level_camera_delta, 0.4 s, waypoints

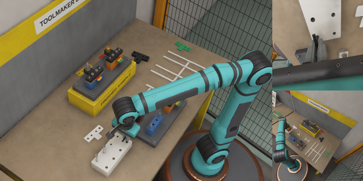R 38 1207 775, 7 99 10, -84 0 54, 6. Camera 1292, 5 76 65, 100 -7 0

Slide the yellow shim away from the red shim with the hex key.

R498490498500500500495
